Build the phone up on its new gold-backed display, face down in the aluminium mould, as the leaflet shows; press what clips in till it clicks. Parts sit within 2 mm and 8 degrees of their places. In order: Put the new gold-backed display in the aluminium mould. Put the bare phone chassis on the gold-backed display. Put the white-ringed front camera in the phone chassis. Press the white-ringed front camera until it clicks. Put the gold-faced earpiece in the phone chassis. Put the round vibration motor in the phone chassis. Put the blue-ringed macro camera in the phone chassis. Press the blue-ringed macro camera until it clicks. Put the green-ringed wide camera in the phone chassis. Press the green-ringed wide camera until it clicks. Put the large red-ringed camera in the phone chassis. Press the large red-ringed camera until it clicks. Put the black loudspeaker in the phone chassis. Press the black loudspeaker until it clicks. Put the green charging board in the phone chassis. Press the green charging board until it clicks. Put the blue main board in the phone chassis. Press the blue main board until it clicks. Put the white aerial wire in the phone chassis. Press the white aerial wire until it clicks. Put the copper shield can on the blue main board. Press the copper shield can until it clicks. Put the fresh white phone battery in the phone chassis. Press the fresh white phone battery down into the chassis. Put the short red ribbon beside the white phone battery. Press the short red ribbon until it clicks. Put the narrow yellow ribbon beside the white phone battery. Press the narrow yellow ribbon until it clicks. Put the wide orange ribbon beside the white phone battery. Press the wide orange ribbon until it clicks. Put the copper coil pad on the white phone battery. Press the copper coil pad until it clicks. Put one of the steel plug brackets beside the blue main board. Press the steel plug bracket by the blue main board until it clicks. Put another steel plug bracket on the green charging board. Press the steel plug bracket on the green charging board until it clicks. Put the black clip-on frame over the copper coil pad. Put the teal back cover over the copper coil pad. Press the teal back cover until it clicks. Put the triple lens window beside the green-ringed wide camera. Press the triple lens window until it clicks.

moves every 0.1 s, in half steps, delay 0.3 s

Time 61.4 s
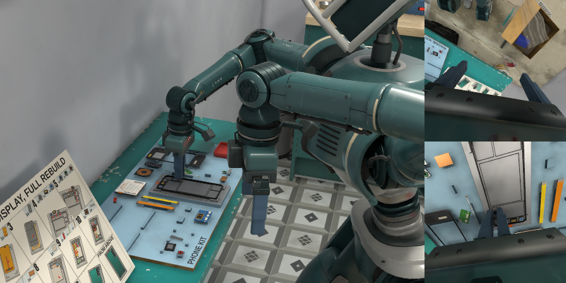C525 R487704624500600500473500404009e540626672 L523635472500600500508500400110e582575425

R500502500500500500505
hold
hold
hold
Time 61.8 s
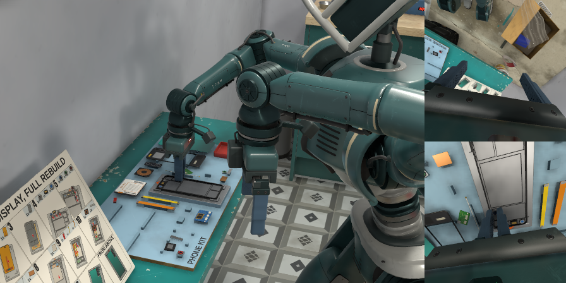C525 R487705624500600500475500403009e540626672 L523635472500600500508500400110e582575425

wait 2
R500498500
R499494498
hold
R498498497
R499500498500500500486
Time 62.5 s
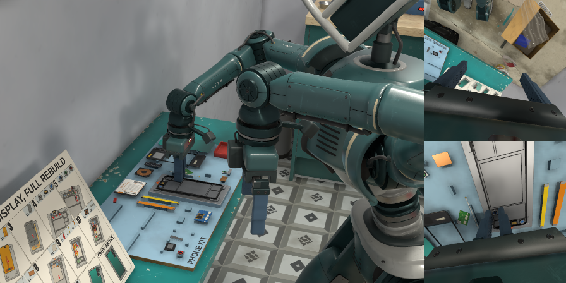C525 R487705624500600500475500403014e540626672 L523635472500600500508500400110e582575425

hold
R500500500
hold
hold
